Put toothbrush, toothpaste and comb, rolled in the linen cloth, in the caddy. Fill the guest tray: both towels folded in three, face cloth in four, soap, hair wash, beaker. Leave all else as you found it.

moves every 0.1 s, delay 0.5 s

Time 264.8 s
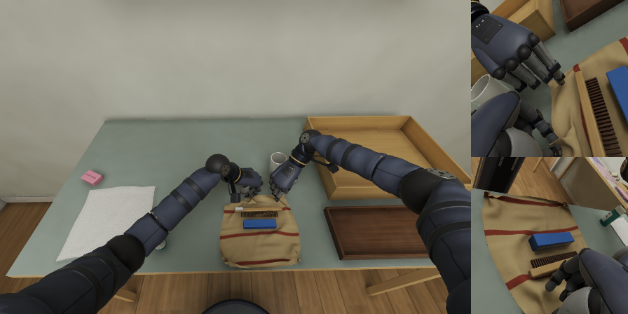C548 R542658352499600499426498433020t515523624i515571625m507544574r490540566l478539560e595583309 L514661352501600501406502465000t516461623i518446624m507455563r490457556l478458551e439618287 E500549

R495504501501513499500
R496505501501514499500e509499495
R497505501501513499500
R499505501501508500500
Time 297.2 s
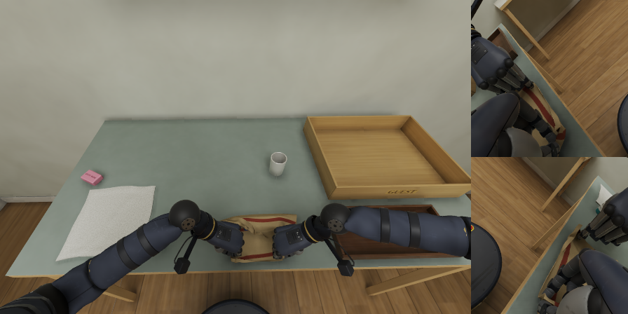C548 R538663302501600500401501484000t516541622i517556623m506544565r490541558l478541553e626580280 L497660301501600500401501511000t514456623i516445624m507455563r490457556l478459551e409621263 E500549

hold
R500503500i501487495
hold
Ri502487495
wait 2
R501500500 L499499501
R501497500 L498498501
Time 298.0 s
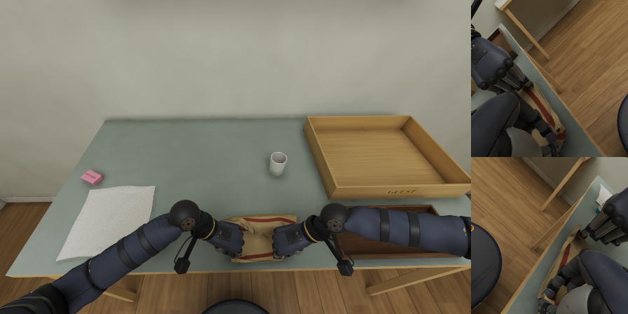C548 R538663302501600500401501484000t516541623i517556623m506545563r490543556l478542551e625580281 L497660301501600500401501511000t514456623i516445624m507455563r490457556l478459551e409621263 E500549

R500492501e501493502 L497495502e496496504
R500488502t501514494 L496493502
R500485504 L496492503
R501484505 L496492504
R501484506 L496491506
R500484507 L496490508
R500485509 L497489510
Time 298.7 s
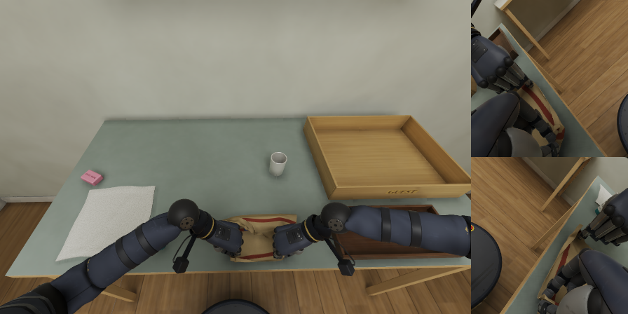C548 R538661302501600500401501484000t516541623i517556624m506545563r490543556l478542551e626578281 L496658302501600500401501511000t514456623i516445624m507455563r490457556l478459551e408620264 E500549

R500486511 L498489511
R500487514 L499489512
R500488515 L499491513
R500489516500501500500 L499492513500499500500
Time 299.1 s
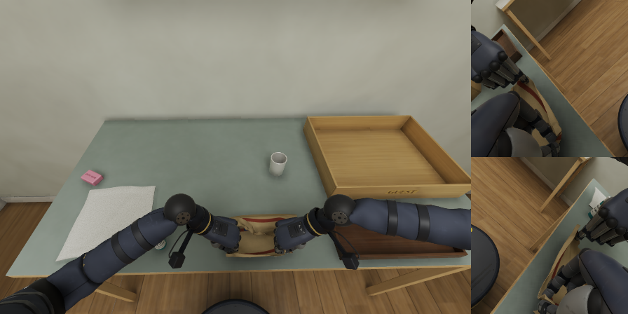C548 R538654305501600500401501484000t516542623i517556624m506545563r490543556l478542551e627576281 L494654304501600500401501511000t514456623i516445624m507455563r490457556l478459551e407619266 E500549

R499492515500502500500 L498494514500497501500
R499494516500503500500 L499495514500495501500
R499494517500504501500 L500495515500494500500
R500496515500504501500 L500496514500495500500
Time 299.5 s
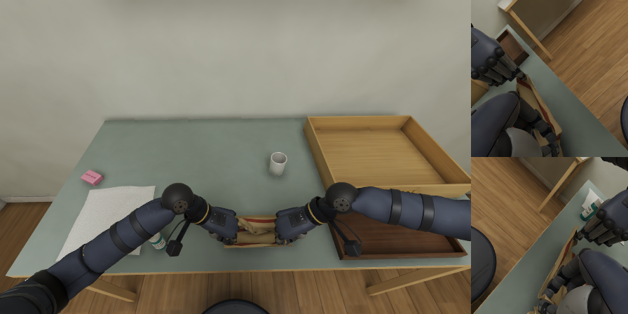C548 R538648310501600500401501484000t516542623i517556624m506545563r490543556l478542551e627574283 L493650309501600500401501511000t514456623i516445624m507455563r490457556l478459551e408617270 E500549

R500498513500503501500 L500497512501496500500
R500498510500502500500 L500499509501496500500
R500498507500502500500 L499499506
R499499503
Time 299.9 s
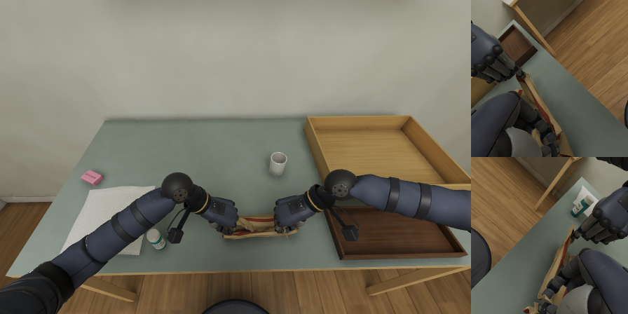C548 R537644317501600500401501488000t516542623i517556624m506545563r490543556l478542551e626573285 L493647315501600500400501506000t514456623i516445624m507455563r490457556l478459551e409617273 E500549

hold
hold
hold
hold
